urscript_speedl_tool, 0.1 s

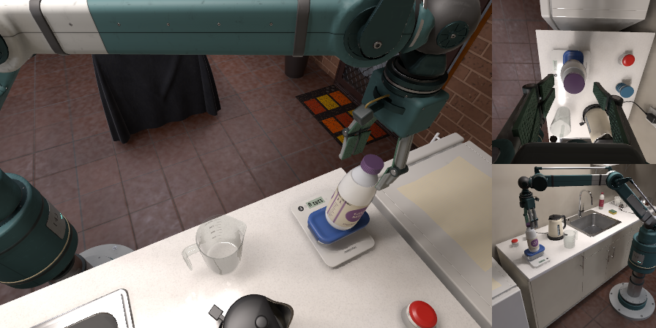R 264 481 394, 0 100 -1, 42 -1 -91, 90. Camera 808, 0 77 64, 100 0 0

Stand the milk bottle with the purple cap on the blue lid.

speedl(in_tool([0.003, -0.005, -0.019, 0.04, 0.03, 0.00]), a=5)
rq_move(107)
